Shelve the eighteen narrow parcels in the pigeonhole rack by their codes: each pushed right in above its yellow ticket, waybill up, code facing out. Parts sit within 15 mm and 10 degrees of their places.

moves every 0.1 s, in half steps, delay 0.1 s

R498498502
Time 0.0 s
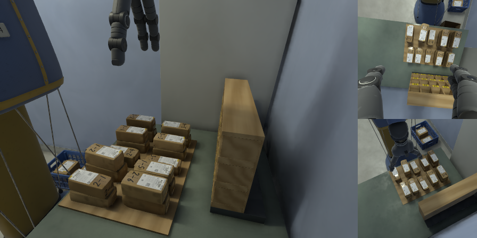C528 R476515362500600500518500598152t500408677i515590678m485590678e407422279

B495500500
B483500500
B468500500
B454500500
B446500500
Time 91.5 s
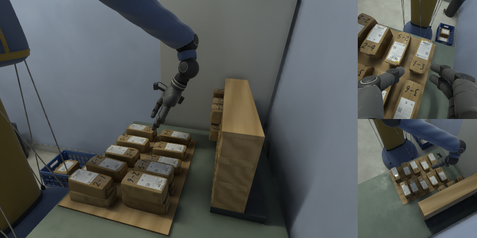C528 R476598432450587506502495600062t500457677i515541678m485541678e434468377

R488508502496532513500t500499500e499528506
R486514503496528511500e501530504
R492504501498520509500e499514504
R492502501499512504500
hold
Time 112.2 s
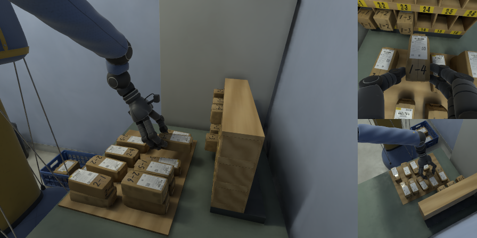C528 R487600400555583490481500402051t500463676i515537678m485536678e422466321

R560506464500496502500
R558510475
R546508485500498500500
R529504493
R512498498
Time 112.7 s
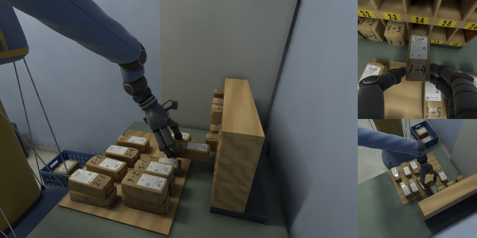C528 R501602392554584491484500401051t500463676i515537678m485536678e420466316

R502496500
hold
hold
R509498502
R518500501500500498500
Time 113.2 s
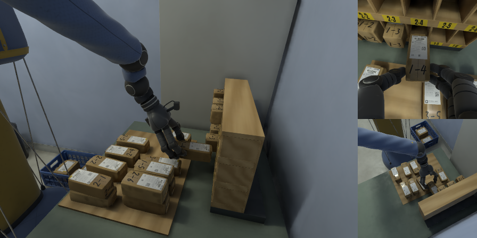C528 R502602391554583491484500401051t500463676i515537678m485536678e420466316

R531502500499500496500
R540502497499500494500
R546500495499500494500
R546502495499500494500
R544502496499500494500
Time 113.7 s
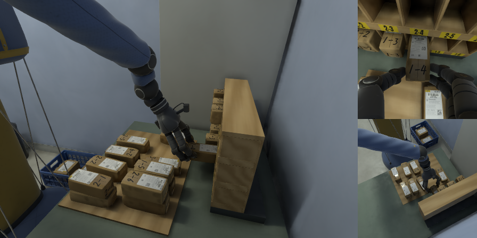C528 R513604390557582491484500401051t500463676i515537678m485536678e421468319

R542504494499500494500
R538504495499500494500
R530504498499500494500
R522500498
R514500499
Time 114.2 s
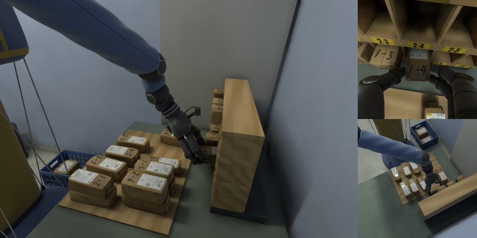C528 R523606389560579490484500401051t500463676i515537678m485536678e422470322

hold
R503498504
hold
hold
hold
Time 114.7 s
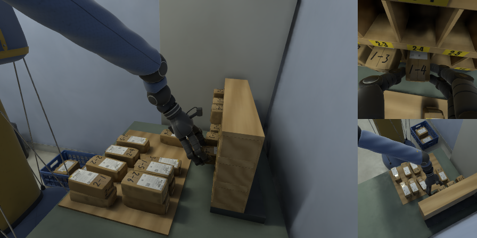C528 R524606388561579490485500401051t500463676i515537678m485536678e422471323

hold
Rt500516496i500487498m500486497
Rt500506499i500495499m500495499
Rt500499500i500501500m500501500
Rt500498500i500502500m500502500
Rt500497500i500503500m500503500
hold
Rt500497500i500502500m500502500
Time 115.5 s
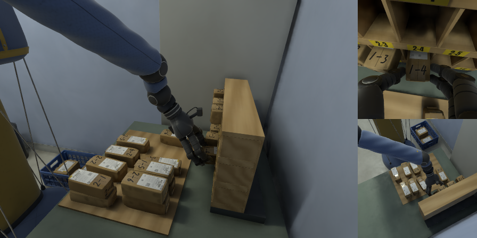C528 R524606388561579490484500401056t500461676i515540678m485539678e422471323

Ri500501500
Rt500497500
R487498505t500497500
R473498507t500497500
R457496508
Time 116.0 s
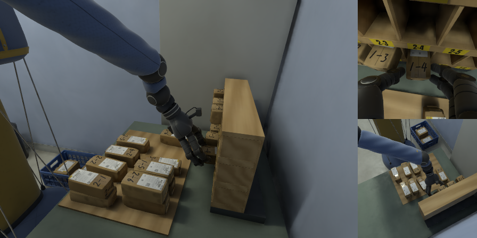C528 R523606389561579490485500401060t500458676i515541678m485541678e422471322

R449496508
R453496509
R465498509t500504500i500496500m500496500
R482498512500502500500m500495500
R495500515500504498500t500508500i500492500m500491500
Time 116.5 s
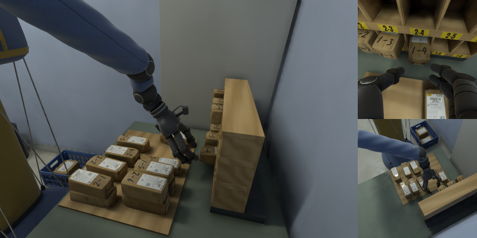C528 R512606390561579490484500401058t500459676i515539678m485539678e421470319

R502500522499506496500t500511500i500489500m500488500
R505500526499508496500t500511500i500489500m500488500
R504500524497508496500t500511500i500489500m500488500
R503500516t500506500i500496500m500495500
R502500510500502498500t500504500i500496500m500495500
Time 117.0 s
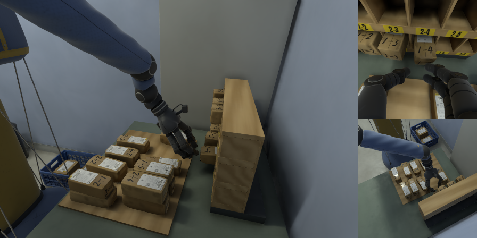C528 R513606395562577486479500402029t500473676i515525678m485524678e423473324

R505496503t500499500i500500501m500499500
R509498502t500504499i500496499m500495499
R513496504t500502500i500497500m500499500
R516498507t500505499i500495499m500495499
R516496509t500512496i500490497m500490497
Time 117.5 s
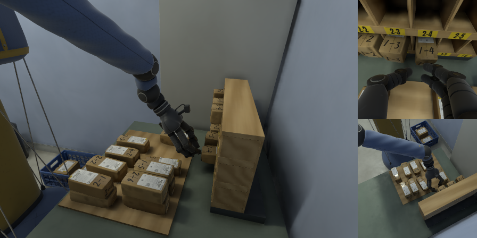C528 R516607396563577486478500402021t500477676i515522678m485520678e423474326

R512498508t500518493i500486495m500486495
R507496507t500497502i500502501m500504501
R505496503t500491504i500508503
Ri500511505
R504498501i500510504
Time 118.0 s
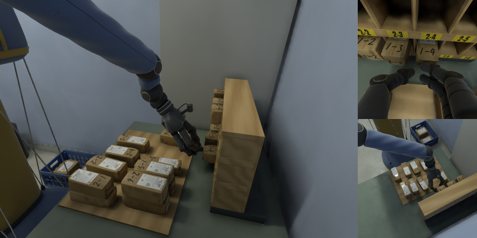C528 R518606397563577486478500402014t500481676i515516676m485518677e424475328

Ri500509504
R504498499t500499500i500509503m500501500
R496488501502504502500i500509504
R486474501507508503500t500498500i500511504m500502500
R470450504511514506500
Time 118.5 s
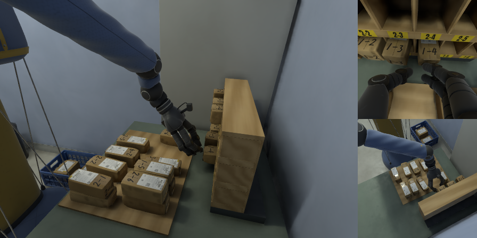C528 R517605398562577486476501403022t500478676i515523679m485521678e424475328

R454434507516520509500t500497500i500501499m500503500
R450432507518526511500t500498500i500496498m500502500
R454442503518528511500t500498500i500496498m500502500
R462458495518532511500
R471472487516534511500t500498500i500500499m500502500e496496489
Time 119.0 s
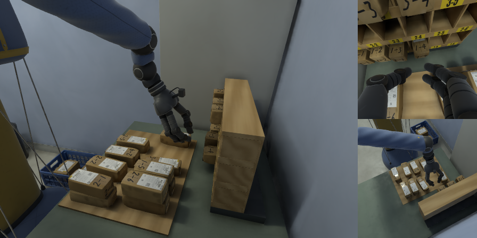C528 R506591398553584487457513411027t500475676i515525679m485524678e421470320

R475482484514534512500
R474480482514536510500t500497500i500502500m500503500
R474482482514536510500t500498500i500502500m500502500
R474480482514536510500t500498500i500503500m500502500
R474482482516534509500i500502500
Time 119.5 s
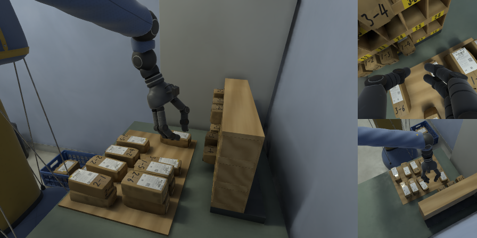C528 R500587393541590484431520431032t500472676i515526678m485527678e420470317

R476482482516534509500t500498500i500502500m500502500e491500483
R476482482514534512500e496478491
R474480482514534512500t500498500i500502500m500503500e496470491
R475480484514534510500t500498500m500502500e495470487
R472484483514534510500t500498500i500503500m500502500e493468485
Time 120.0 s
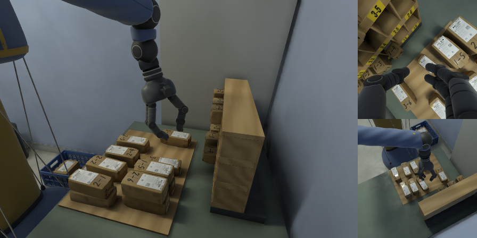C528 R493583388529595487411521458037t500469676i515529678m485529678e418466312

R474482482516534509500t500498500i500502500
R476478480516536509500t500498500i500502500m500502500e485490474
R472488479516534511500e482506471
R476482482514534512500t500498500i500502500m500502500e482504471
R476482482512534510500e487490476
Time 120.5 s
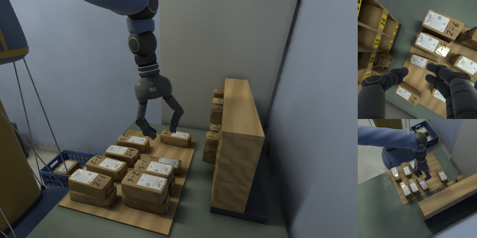C528 R486579382518598493402517491042t500467677i515532678m485532678e414461306

R472492483508534511500t500498500i500502500m500502500
R474492480504536511500
R476496478503536514500
R478498480501536514500
R476500480499536514500t500499500i500501500m500501500
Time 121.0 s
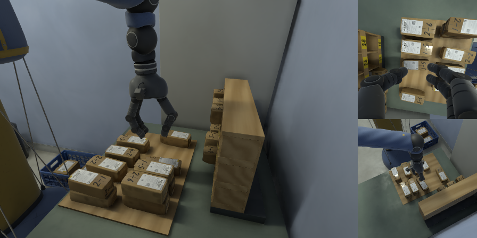C528 R480577377506600495403507523046t500465677i515534678m485534678e411461301

R474500480498536513500
R476500480498536513500t500499500i500502500m500502500
R476500478499536514500t500499500i500501500m500501500
R476500480499536514500t500499500i500501500m500501500
R476500478499536514500
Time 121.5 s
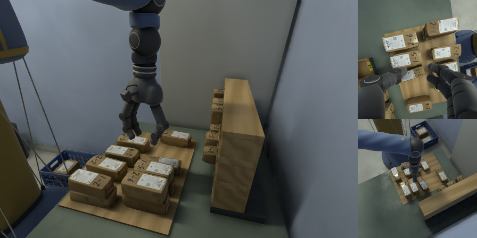C528 R474578371492600495416496554049t500464677i515535678m485535678e410463300

R478500478498536513500t500499500i500501500m500501500
R476500478498536513500t500499500
R476500478499536514500t500498500i500502500m500502500
R476500478499536514500t500499500e515374526
R476500478498536513500t500499500e517342536
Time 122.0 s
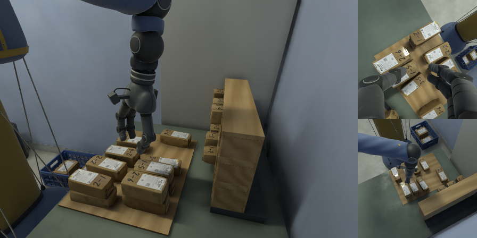C528 R468579365479598499438488578052t500462677i515536678m485536678e409465298

R474494472499540514500e506386519
R469494467501542514500t500499500i500501500m500501500e490464492
R472498469501538514500
R474506472499536514500t500498500i500501500m500501500
R477512476495536515500m500501500e499516496
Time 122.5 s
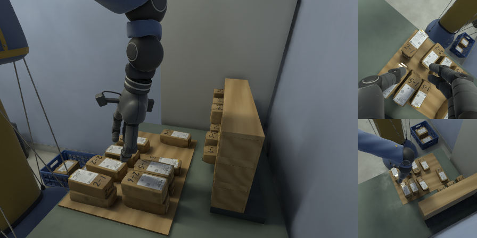C528 R461579359469595506469483593054t500461677i515538678m485538678e408447298

R478516482493534516500t500498500i500502500m500502500e508504511
R481520483491532516500e511512514
R480524481489532516500t500498500i500502500m500502500e510528510
R478528478489532518500t500499500
R481526477489532518500t500498500i500502500m500502500e513528516
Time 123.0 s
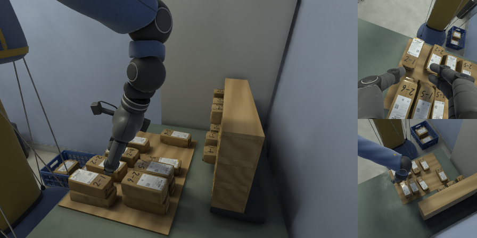C528 R456585353458590511501489599058t500459677i515539678m485540678e409450298

R480530479489530516500t500499500e512530518
R482524481488528514500e508528513
R485516486492522512500e508522511
R490512492494514509500e513514514
Re508502513
